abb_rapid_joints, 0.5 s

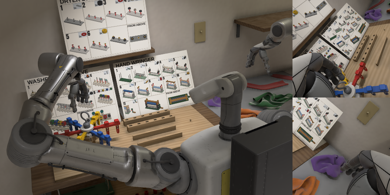R joints 154 118 -122 97 -82 84 -172, 459 -513 251, 0 0 -100, 100 0 0, 104, tips 9 -10 133, 25 112 135, 7 113 135, -11 113 131. L joints 132 96 -99 112 124 -67 0, 534 333 280, 1 0 -100, -74 67 -1, 62, tips 12 -12 134, 25 -90 136, 6 -90 135, -11 -90 131. Torso joints 540. Base. Camera -627 596 826, 82 -39 -42, -46 -89 -8
T_ROB_R: MoveAbsJ [154.3,117.9,-122.5,97.4,-81.8,84.4,-172.5], vmax, fine, tool0;
T_ROB_R: g_MoveTo 103.7;
T_ROB_R: Set_thumb [8.8,-9.9,133.1];
T_ROB_R: Set_index [24.9,112.3,134.9];
T_ROB_R: Set_middle [6.5,112.7,135.3];
T_ROB_R: Set_ring [-11.4,113.1,131.3];
T_ROB_L: MoveAbsJ [131.5,96.3,-99.3,112.5,124.2,-67.2,-0.2], vmax, fine, tool0;
T_ROB_L: g_MoveTo 61.7;
T_ROB_L: Set_thumb [12.3,-11.8,133.6];
T_ROB_L: Set_index [25.2,-89.9,135.5];
T_ROB_L: Set_middle [6.0,-89.6,135.0];
T_ROB_L: Set_ring [-10.9,-89.7,131.0];
Set_torso [539.9];
Set_base [0.0,0.0,0.0];

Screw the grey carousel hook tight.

T_ROB_R: MoveAbsJ [154.3,117.8,-122.6,97.4,-81.8,84.2,-172.5], vmax, fine, tool0;
T_ROB_L: MoveAbsJ [135.0,108.9,-94.5,122.9,124.8,-75.1,5.2], vmax, fine, tool0;
T_ROB_L: g_MoveTo 61.9;
T_ROB_L: Set_thumb [12.0,-11.7,133.6];
T_ROB_L: Set_index [25.2,-90.6,135.5];
T_ROB_L: Set_middle [5.9,-89.7,135.1];
T_ROB_L: Set_ring [-10.9,-89.8,131.0];
Set_base [-0.1,0.0,0.0];
